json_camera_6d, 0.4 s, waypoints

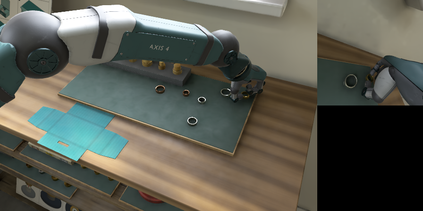R 234 -20 808, 5 71 71, 90 -34 28, 9, tips 17 30 106, 18 63 108, 7 43 69. Camera 584, -5 -70 -71
{"arm": {"position": [0.234, -0.020, 0.808], "rotation": [-0.436, -0.620, 0.652, 0.899, -0.340, 0.277], "gripper": 0.009, "thumb": [0.017, 0.030, 0.106], "index": [0.018, 0.063, 0.108], "middle": [0.007, 0.043, 0.069]}}

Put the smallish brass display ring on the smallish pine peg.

{"arm": {"position": [0.192, -0.070, 0.787], "rotation": [-0.432, -0.618, 0.657, 0.900, -0.339, 0.274], "gripper": 0.006, "thumb": [0.017, 0.030, 0.105], "index": [0.019, 0.059, 0.106], "middle": [0.007, 0.043, 0.065]}}
